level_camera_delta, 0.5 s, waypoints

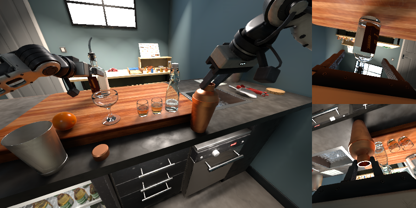R 175 107 330, -17 82 54, -96 0 -30, 37. L -310 108 483, -5 37 93, -100 0 -6, 110. Head -11 29. Camera 296, 0 48 88, 100 0 0

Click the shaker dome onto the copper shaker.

R500517500500500500491
